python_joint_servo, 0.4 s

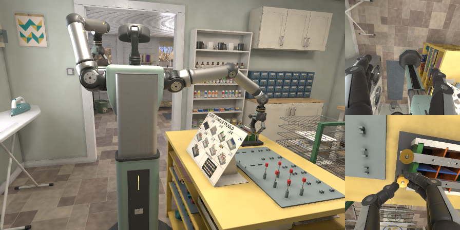R joints 27 109 -91 56 -36 46 50, 83 -875 946, 2 0 -100, 98 20 2, 16, tips 0 -16 144, 23 12 145, 0 18 146, -23 85 143. L joints 161 18 -144 86 -84 65 -142, 507 224 1361, 0 0 -100, 0 -100 0, 126, tips 0 76 145, 23 -74 147, 0 -74 147, -23 -74 147. Torso joints 786. Base. Camera -1138 54 1432, 94 -23 -26, -23 -97 3
right.servo_j([0.470, 1.897, -1.596, 0.983, -0.627, 0.801, 0.876])
right.gripper.move(0.016)
right.move_thumb(0.000, -0.016, 0.144)
right.move_index(0.023, 0.012, 0.145)
right.move_middle(0.000, 0.018, 0.146)
right.move_ring(-0.023, 0.085, 0.143)
left.servo_j([2.806, 0.306, -2.512, 1.502, -1.458, 1.132, -2.470])
left.gripper.move(0.126)
left.move_thumb(0.000, 0.076, 0.145)
left.move_index(0.023, -0.074, 0.147)
left.move_middle(0.000, -0.074, 0.147)
left.move_ring(-0.023, -0.074, 0.147)
torso.move(0.786)
base.move(0.000, 0.000, 0.000)

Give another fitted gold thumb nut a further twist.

right.servo_j([0.579, 1.882, -1.616, 0.942, -0.750, 0.772, 1.152])
right.gripper.move(0.004)
right.move_thumb(0.000, -0.005, 0.140)
right.move_index(0.023, 0.009, 0.143)
right.move_middle(0.000, 0.005, 0.142)
right.move_ring(-0.023, 0.079, 0.145)
left.servo_j([2.805, 0.303, -2.512, 1.500, -1.458, 1.133, -2.469])
base.move(0.000, 0.000, -0.001)
